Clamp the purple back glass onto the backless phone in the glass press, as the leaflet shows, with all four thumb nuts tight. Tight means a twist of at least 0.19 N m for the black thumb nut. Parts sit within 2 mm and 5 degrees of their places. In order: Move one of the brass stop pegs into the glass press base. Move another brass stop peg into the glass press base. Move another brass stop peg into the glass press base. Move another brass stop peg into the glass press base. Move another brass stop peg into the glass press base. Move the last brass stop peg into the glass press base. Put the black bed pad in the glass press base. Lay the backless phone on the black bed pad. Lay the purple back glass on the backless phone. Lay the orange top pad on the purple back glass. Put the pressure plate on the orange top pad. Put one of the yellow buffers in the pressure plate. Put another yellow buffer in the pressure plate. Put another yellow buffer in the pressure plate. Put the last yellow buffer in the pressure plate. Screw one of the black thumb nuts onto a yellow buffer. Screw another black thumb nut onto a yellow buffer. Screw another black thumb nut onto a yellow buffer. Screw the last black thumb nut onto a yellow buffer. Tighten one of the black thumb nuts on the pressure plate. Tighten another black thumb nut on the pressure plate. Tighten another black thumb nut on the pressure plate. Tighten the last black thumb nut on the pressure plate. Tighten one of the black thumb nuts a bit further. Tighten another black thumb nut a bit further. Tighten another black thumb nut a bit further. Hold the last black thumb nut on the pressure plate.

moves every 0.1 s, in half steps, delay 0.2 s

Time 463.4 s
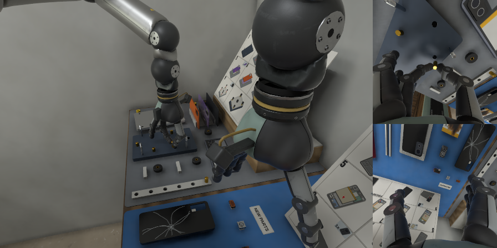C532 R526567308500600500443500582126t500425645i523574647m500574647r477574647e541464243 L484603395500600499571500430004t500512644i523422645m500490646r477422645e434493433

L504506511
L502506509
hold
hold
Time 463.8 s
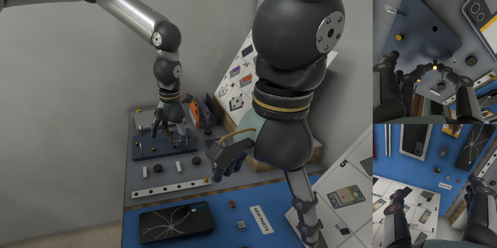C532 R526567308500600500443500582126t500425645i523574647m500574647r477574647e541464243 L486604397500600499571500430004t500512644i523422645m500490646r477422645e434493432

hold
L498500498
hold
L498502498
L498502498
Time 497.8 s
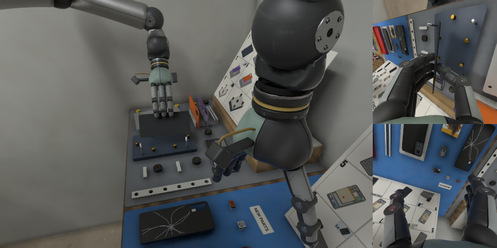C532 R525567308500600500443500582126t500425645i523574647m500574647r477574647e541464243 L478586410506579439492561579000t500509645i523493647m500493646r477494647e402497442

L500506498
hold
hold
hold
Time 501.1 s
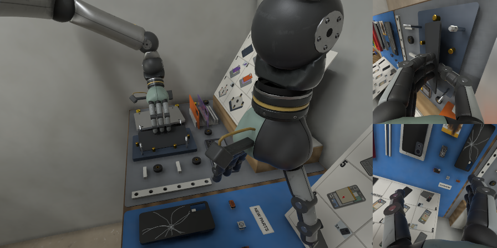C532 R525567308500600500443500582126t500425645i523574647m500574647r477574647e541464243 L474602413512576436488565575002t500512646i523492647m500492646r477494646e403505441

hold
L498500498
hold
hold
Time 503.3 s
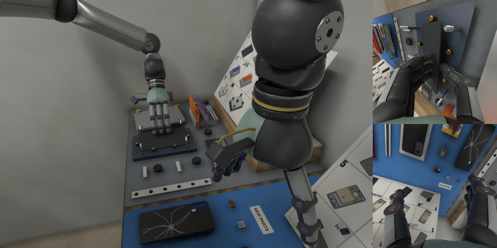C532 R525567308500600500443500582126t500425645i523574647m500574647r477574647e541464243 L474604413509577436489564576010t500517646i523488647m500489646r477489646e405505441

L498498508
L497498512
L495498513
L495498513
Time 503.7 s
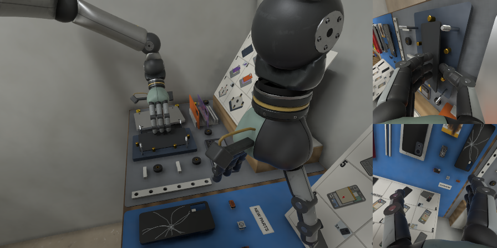C532 R525567308500600500443500582126t500425645i523574647m500574647r477574647e541464243 L474604414510577436489564576011t500518646i523488647m500489646r477489646e405505441

L495500511t500498500i500499500r500499500
L496500509m500499500
L497498505t500497499r500498500
L498498498
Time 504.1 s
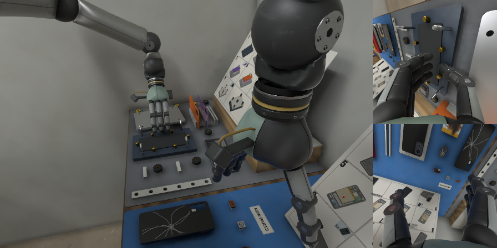C532 R525567308500600500443500582126t500425645i523574647m500574647r477574647e541464243 L473604417510577436490564576010t500517646i523487647m500489646r477489646e406505441

L500498492i500500499
L500498490
L500498490
L500498490
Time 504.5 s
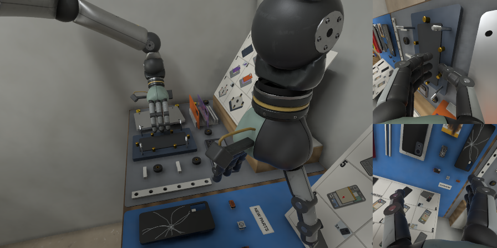C532 R525567308500600500443500582126t500425645i523574647m500574647r477574647e541464243 L473604417510577436490564576009t500515645i523487647m500488646r477488646e406505441

L500498492
L499498494
L499498496
hold
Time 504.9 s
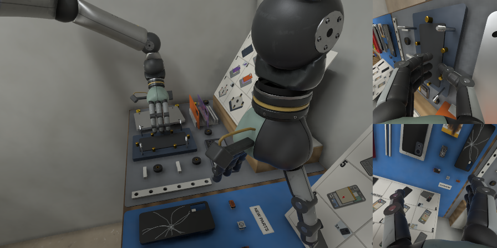C532 R525567308500600500443500582126t500425645i523574647m500574647r477574647e541464243 L474604416509577436489564576009t500515645i523487646m500488646r477488646e406505441

hold
L498494502
L499488506
L499476504
L498464502
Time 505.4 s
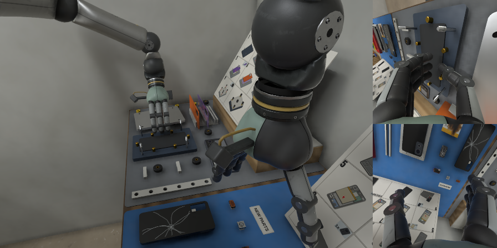C532 R525567308500600500443500582126t500425645i523574647m500574647r477574647e541464243 L474604416510577436489564576009t500515645i523487646m500488646r477488646e405505441

L498456498
L499456494
L499474494
L499490496
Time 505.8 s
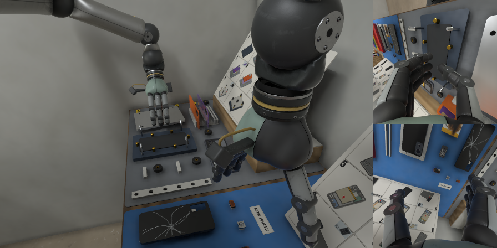C532 R525567308500600500443500582126t500425645i523574647m500574647r477574647e541464243 L474596416510577437489564576009t500515645i523487646m500488646r477487646e403502441

hold
hold
L500494498t500502500i500498500m500497500r500497500
L501488496500498500500t500506500i500494500m500494500r500494500
L508482492504492501500t500509500i500491500m500491500r500491500
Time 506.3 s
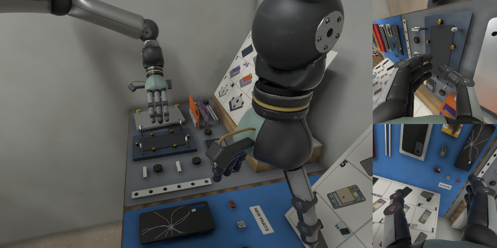C532 R525567308500600500443500582126t500425645i523574647m500574647r477574647e541464243 L474593416510577436489564576009t500515645i523487646m500488646r477487646e402501442

L520482486507482504500t500511500i500489500m500489500r500489500
L543486471519458508500t500512500i500488500m500488500r500488500
L569490456528434512500t500513500i500488500m500487500r500488500e485504501
L581490448531424515500t500513500i500488500m500487500r500488500e523502499
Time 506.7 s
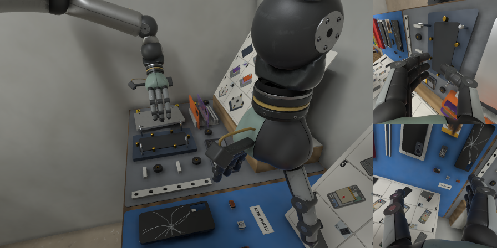C532 R525567308500600500443500582126t500425645i523574647m500574647r477574647e541464243 L476591415513578439484562577024t500522645i523480646m500480646r477480646e400500442

L589492442531420519500t500512500i500489500m500489500r500489500e569506493
L591496440525420524500t500508500e619504481
L593502441523420528500e656500463
L590520446518422531500e671506440
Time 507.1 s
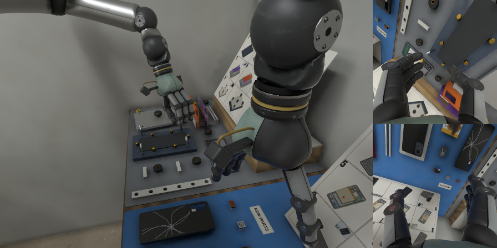C532 R525567308500600500443500582126t500425645i523574647m500574647r477574647e541464243 L493589405527591469438541567051t500535645i523466646m500466646r477466646e404501441

L585540449511422533500e668518416
L578554452507424534500e663524395
L571558456507428532500e646512379
L548548470506452520500e599502405
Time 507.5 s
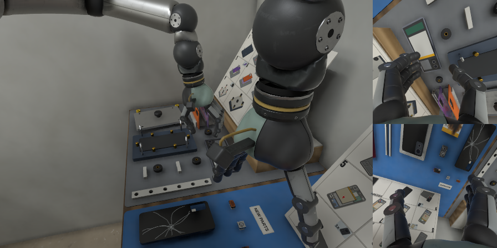C532 R526567308500600500443500582126t500425645i523574647m500574647r477574647e541464243 L512594394515599494404516522059t500539645i523462646m500462646r477462646e438503429

L519528488503482507500e541498454
L500516500e509502486
hold
hold
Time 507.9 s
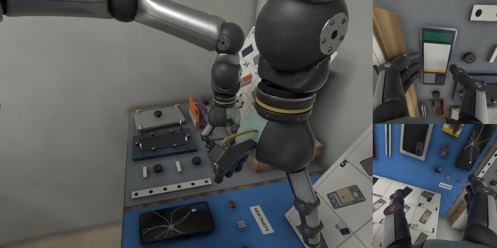C532 R526567307500600500443500582126t500425645i523574647m500574647r477574647e541464243 L523604388499600500401499487059t500539645i523462646m500462646r477462646e460504410

hold
L498506500500502498500
L498512500
L496514501500502500500
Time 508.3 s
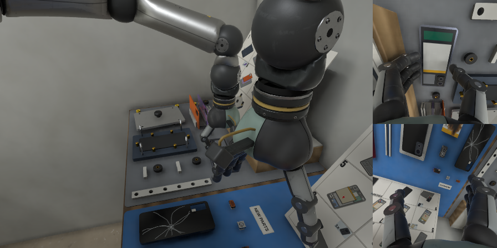C532 R525567308500600500443500582126t500425645i523574647m500574647r477574647e541464243 L523606388500600500401500487059t500539645i523462646m500462646r477462646e460504410

L498512502
L498510502
L498508500
L496504499
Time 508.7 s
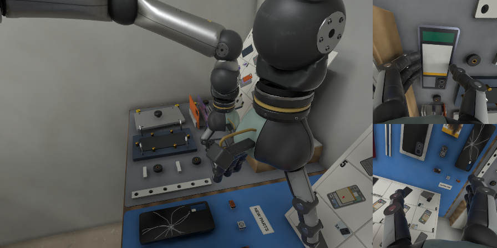C532 R526567308500600500443500582126t500425645i523574647m500574647r477574647e541464243 L523609388500600500401500489059t500539645i523462646m500462646r477462646e460506410

hold
Lt500498500i500502500m500502500r500502500
Lt500495500i500505500m500505500r500505500
hold
Lr500505500
Lt500495500i500505500m500505500r500505500
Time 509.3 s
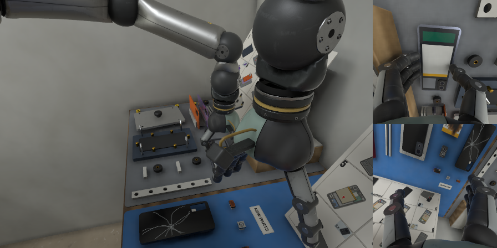C532 R526567308500600500443500582126t500425645i523574647m500574647r477574647e541464243 L523609388500600500401500489059t500539645i523462646m500462646r477462646e460506410

Lt500499500r500505500
Li500505500m500505500
Li500500501m500500501r500505500
Lt500495499i500502500m500502500r500502500
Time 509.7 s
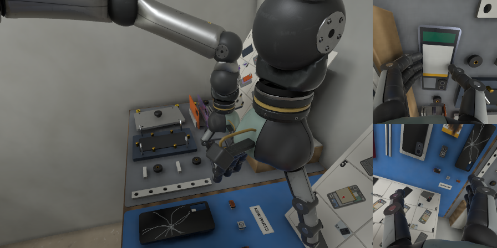C532 R526567308500600500443500582126t500425645i523574647m500574647r477574647e541464243 L523609388500600500401500489053t500537645i523466646m500466646r477466646e460506410

Lt500486497i500506499m500506499r500506499
Lt500478495i500510498m500510498r500510498
Lt500476494i500512498m500512498r500512498
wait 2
L496500501
L494492501
L491476502500504502500
L489456502500508500500
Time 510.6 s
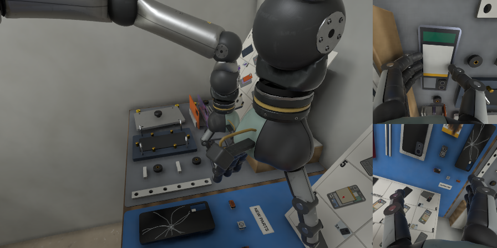C532 R526567308500600500443500582126t500425645i523574647m500574647r477574647e541464243 L523609388500600500401500489053t500537645i523466647m500466647r477466647e460506410

L481432504500516500500e489448520
L472418508500524500500e484424525
L464430513500530500500e477438530
L460456514500534500500e474462525
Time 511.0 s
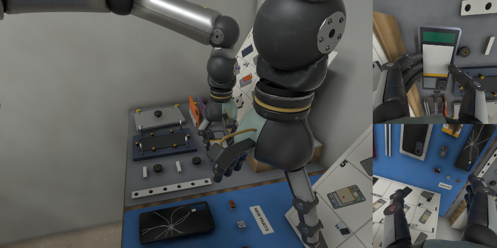C532 R526567308500600500443500582126t500425645i523574647m500574647r477574647e541464243 L520598389500600500400500498053t500537645i523466647m500466647r477466647e458500413

Re501502504 L458478515500536502500e476476525
L458494515500536502500
L456500515500536502500
L458492513500536500500
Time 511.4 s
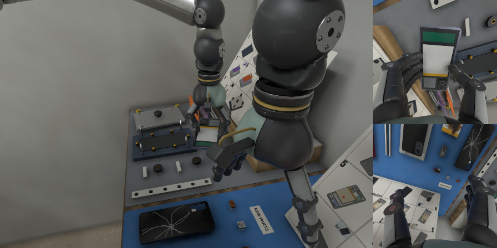C532 R525567308500600500443500582126t500425645i523574647m500574647r477574647e541463243 L512591392500600500403500523053t500537645i523466647m500466647r477466647e452489420

L454496512500536500500
L456498515500536500500
L456498515500536502500
L456498515500536502500
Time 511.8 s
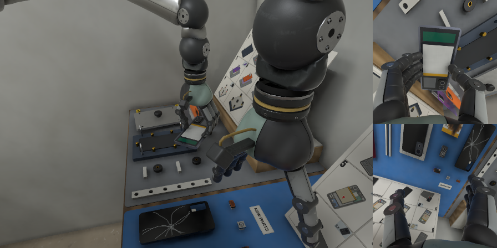C532 R526567308500600500443500582126t500425645i523574647m500574647r477574647e541464243 L503590395500600500413500549053t500537645i523466647m500466647r477466647e445487425

L458498515500538500500e469482518
L458498515500536500500
L456498515500536500500
L458498513500536500500e467504517
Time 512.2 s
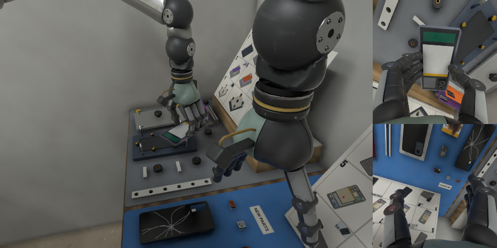C532 R526567308500600500443500582126t500425645i523574647m500574647r477574647e541464243 L494590398500600500430500572053t500537645i523466647m500466647r477466647e438485430

L458498513500536500500
L460498514500536500500
L458502513502536500500
L459506511502534500500
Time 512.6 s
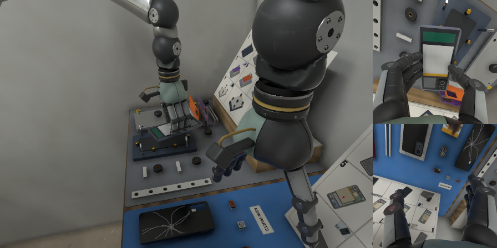C532 R525567308500600500443500582126t500425645i523574647m500574647r477574647e541464243 L485590402500600500453500588053t500537645i523466647m500466647r477466647e430484434

L462514512500534500500
L469522510500530500500
L479534503500518500500
L490540500
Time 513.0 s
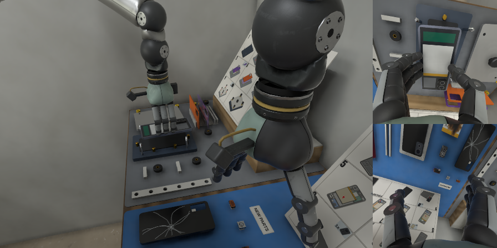C532 R525567308500600500443500582126t500425645i523574647m500574647r477574647e541464243 L477593404500600501477499597053t500537645i523466647m500466647r477466647e423484437

L496536499
L498528500
L498514500
hold
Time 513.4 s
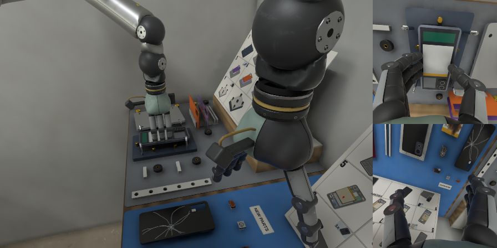C532 R526567308500600500443500582126t500425645i523574647m500574647r477574647e541464243 L475601405500600500482500598053t500537645i523466647m500466647r477466647e422489437

hold
hold
L500502500
L502506498498498500500
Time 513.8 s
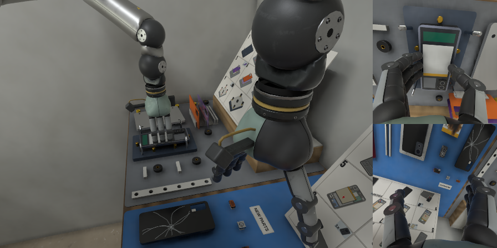C532 R525567308500600500443500582126t500425645i523574647m500574647r477574647e541464243 L475602405500600501482500598053t500537645i523466647m500466647r477466647e422490437

L502506498
L500506500498500500500
L501506496m500503499
Li500500499
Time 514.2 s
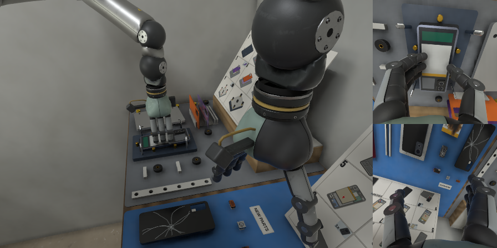C532 R525567308500600500443500582126t500425645i523574647m500574647r477574647e541464243 L475603405500600500482500598040t500534645i523477645m500476645r477463647e422491437

L501506494
Li500499500
hold
hold
L498502498
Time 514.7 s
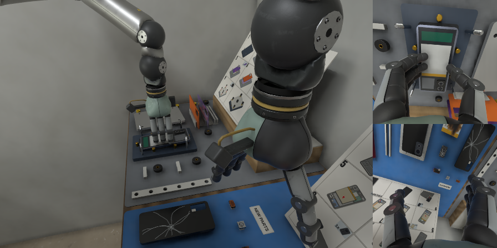C532 R525567308500600500443500582126t500425645i523574647m500574647r477574647e541464243 L475603405501600499482501598038t500533644i523477644m500478644r477463647e422491438

L498500500
L496498499
L495498497
L493498496e502496498
L491498494e502494500
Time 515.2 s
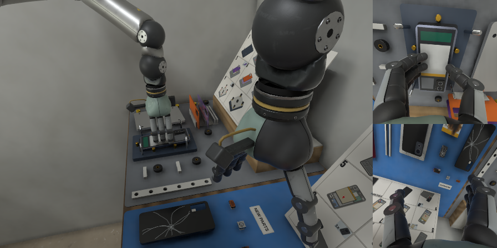C532 R526567308500600500443500582126t500425645i523574647m500574647r477574647e541464243 L475603406501600499482501598036t500532644i523477644m500478644r477461647e421491438

hold
hold
hold
hold
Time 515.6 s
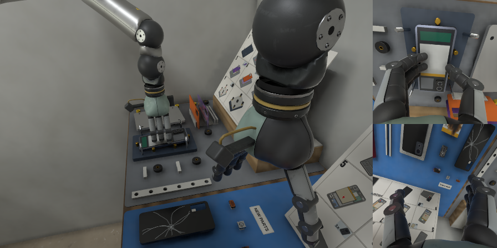C532 R526566308500600500443500582126t500425645i523574647m500574647r477574647e541463243 L474603406501600499482501598036t500531644i523477644m500478644r477461648e421490438

L499496496
hold
hold
L499498496
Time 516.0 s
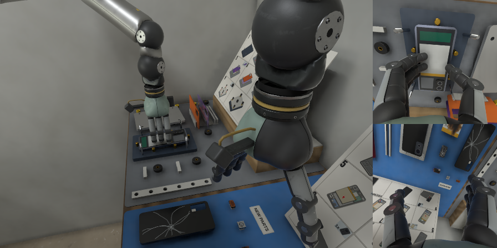C532 R525567308500600500443500582126t500425645i523574647m500574647r477574647e541464243 L474603406500600499482501598035t500531644i523477644m500478644r477461648e421490438

L498500498
L498500498
L499502496
hold
L498500498
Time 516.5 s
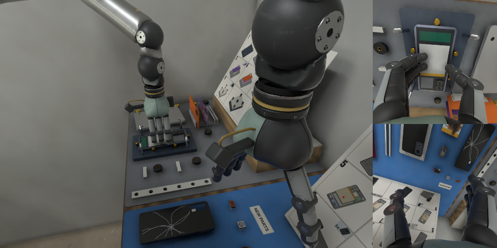C532 R525567308500600500443500582126t500425645i523574647m500574647r477574647e541464243 L474604406500600499482501598035t500531644i523477644m500478644r477460648e421490438

Lt500483495
hold
hold
hold
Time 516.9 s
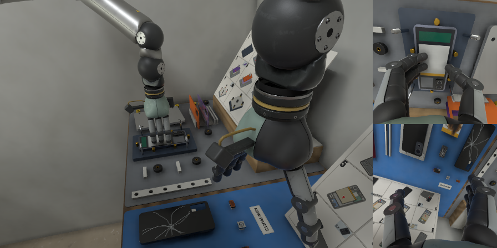C532 R525567308500600500443500582126t500425645i523574647m500574647r477574647e541464243 L474604406500600499482501598035t500530644i523477644m500478644r477460648e421491438

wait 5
L501498496
L501500496t500489497i500497501m500496501r500515497
Lt500501500i500489502m500489502r500507499
Lt500510501i500484502m500484502r500501499
Lt500511501i500486501m500486501r500499499
Lt500512500i500489500m500489500
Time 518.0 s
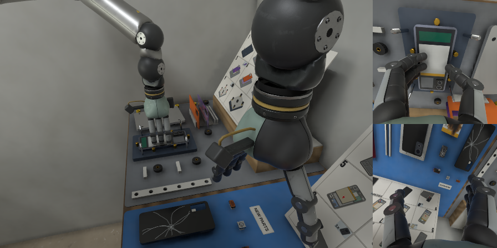C532 R525567308500600500443500582126t500425645i523574647m500574647r477574647e541464243 L474605406500600499482501598039t500531644i523474645m500474645r477461647e421491438

Lt500506500m500494500
Li500496500m500498500
hold
Li500496501
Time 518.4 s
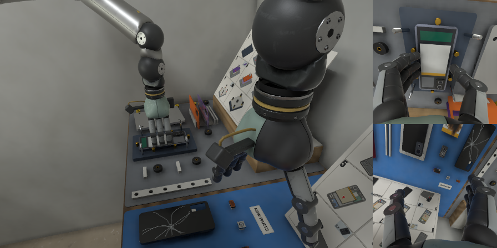C532 R525567308500600500443500582126t500425645i523574647m500574647r477574647e541464243 L474605406500600499482501598064t500542645i523462646m500460646r477460647e421491438

hold
L499498496
hold
L501494496i500495500
L503490497
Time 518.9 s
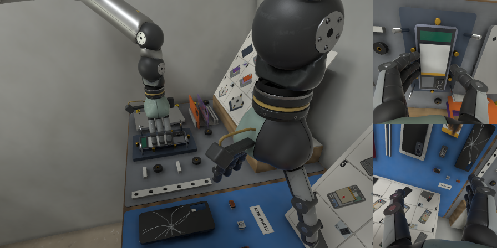C532 R525567308500600500443500582126t500425645i523574647m500574647r477574647e541464243 L474605406500600499482501598064t500542645i523461646m500460646r477460647e421491438

L502484498i500495500
L500480500i500499500
L500474502i500502500
L498470502
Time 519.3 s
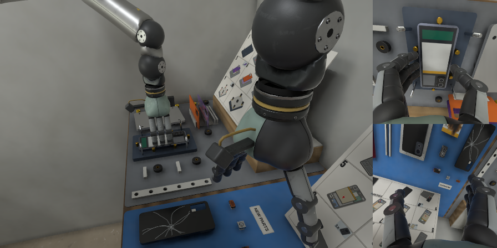C532 R525567308500600500443500582126t500425645i523574647m500574647r477574647e541464243 L475603405500600499482501598064t500542645i523458647m500460646r477460647e421490438

L498478500
hold
Li500501500
hold
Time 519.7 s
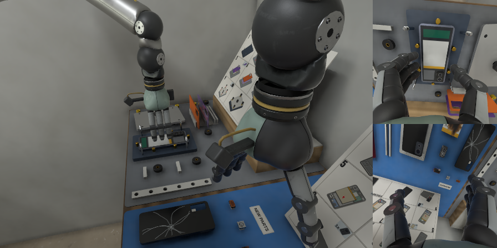C532 R525567308500600500443500582126t500425645i523574647m500574647r477574647e541464243 L475598406501600499482501598064t500542645i523459647m500460646r477460647e420487438

L498498500t500498500i500501500m500501500r500501500
L498494500t500495500i500505500m500505500r500505500
L498488500t500492500i500508500m500508500r500508500
L503482507500508500500t500489500i500511500m500511500r500511500
L510478521502520502500t500488500i500512500m500512500r500512500
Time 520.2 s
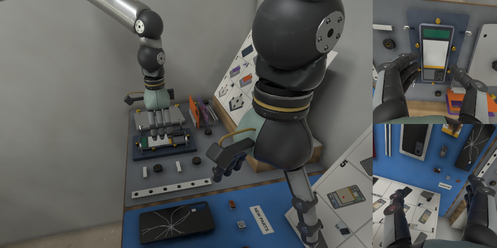C532 R525567308500600500443500582126t500425645i523574647m500574647r477574647e541464243 L475597406500600499482501598062t500541645i523460647m500461646r477460647e420487438

L520476547502546509500t500488500i500512500m500512500r500512500
L531478570503572515500t500488500i500512500m500512500r500512500e547466480
L540476579504586517500t500488500i500512500m500512500r500512500e559460472
L542474579507588516500t500491500i500508500m500507500r500508500e563464467
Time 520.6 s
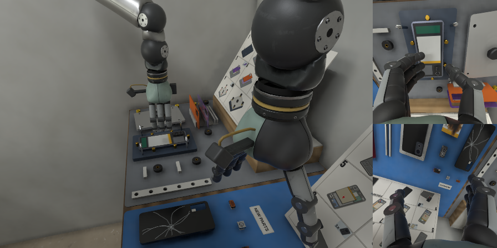C532 R525567308500600500443500582126t500425645i523574647m500574647r477574647e541464243 L477593411497600500499500600038t500529645i523473647m500473646r477473647e421484437

L540474579509586514500t500494498i500503499m500503499r500503499
L541474583512588513500t500499500i500501500m500501500r500501500e547488474
L539478584514588509500t500497500i500504500m500504500r500503500e535498481
L535482584515586507500t500498500i500501500m500501500r500501500e516502491
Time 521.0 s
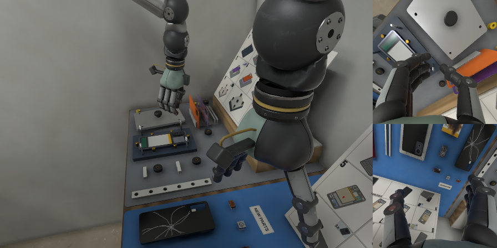C532 R526567308500600500443500582126t500425645i523574647m500574647r477574647e541464243 L486588429488599509560500580018t500519645i523483647m500483646r477484647e433476431

L530484568513572505500t500489496i500506498m500505498r500506498e507506497
L520490547511552505500t500499500i500502500m500502500r500502500e497514503
L509494525508530502500t500498500i500501500m500501500r500501500e495512505
L501498506t500493498i500504499m500504499r500504499e500508502
